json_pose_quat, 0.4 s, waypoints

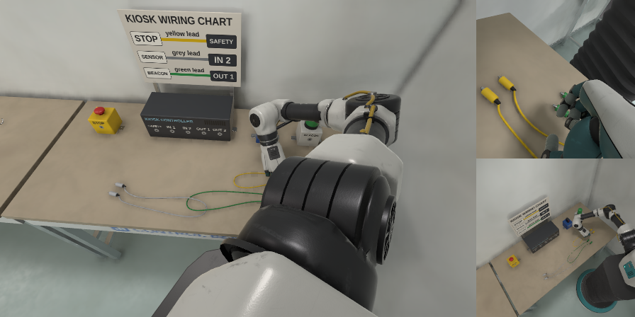R 144 -511 65, -10 -19 -98, -71 70 -6, 15, tips 17 26 107, 17 68 108, 6 43 74, -10 40 66, -21 39 60. Base. Head -57 53. Camera 31 -68 727, 33 -50 -80, -84 -55 0
{"arm": {"position": [0.144, -0.511, 0.065], "rotation": [0.084, 0.381, -0.918, 0.067], "gripper": 0.015, "thumb": [0.017, 0.026, 0.107], "index": [0.017, 0.068, 0.108], "middle": [0.006, 0.043, 0.074], "ring": [-0.010, 0.040, 0.066], "little": [-0.021, 0.039, 0.060]}, "base": [0.000, 0.000, 0.000], "head": [-0.988, 0.925]}

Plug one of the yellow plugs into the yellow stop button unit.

{"arm": {"position": [0.078, -0.561, 0.044], "rotation": [0.203, 0.297, -0.931, 0.067], "gripper": 0.014, "thumb": [0.017, 0.025, 0.106], "index": [0.017, 0.068, 0.107], "middle": [0.006, 0.044, 0.074]}}
